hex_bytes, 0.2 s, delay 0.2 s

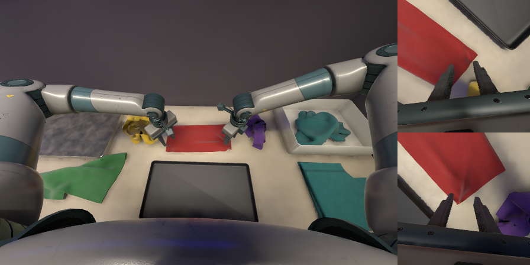R 157 609 378, 0 99 11, 71 -8 70, 48. L -154 611 372, 1 100 8, -71 6 -70, 45. Base. Camera 679, 0 83 57, 100 0 0

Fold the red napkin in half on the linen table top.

7FA80C800800800800951800800800800800800A5A800800800
